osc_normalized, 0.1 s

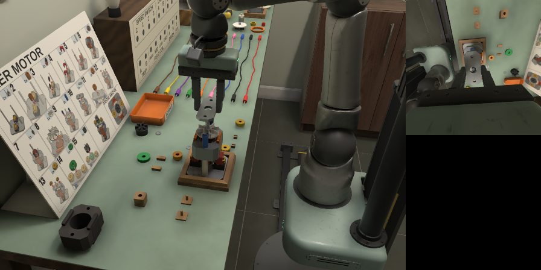R 341 197 182, 0 0 -100, 100 0 0, 35. Camera 210 873 597, 17 -80 -58, -98 -20 0

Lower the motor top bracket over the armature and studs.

[0.000, 0.000, -0.043, 0.000, 0.000, 0.000, 0.55]
